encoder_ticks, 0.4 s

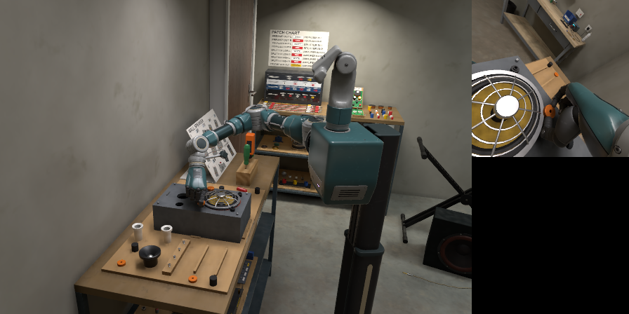R joints 83 63 -95 102 117 -57 -65, 479 -173 131, 5 0 -100, -3 100 0, 12, tips 18 28 106, 17 65 108, 7 45 63, -10 43 56, -22 42 51. Torso joints 761. Base. Camera 469 1100 836, -9 -92 -37, -100 8 2
2990,2765,969,3208,3376,1394,1305,12,18,28,106,17,65,108,7,45,63,-10,43,56,-22,42,51,761,0,0,2048

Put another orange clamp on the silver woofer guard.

2989,2764,968,3208,3375,1395,1306,14,18,26,106,17,66,108,7,45,62,-11,42,56,-21,42,51,761,0,0,2048
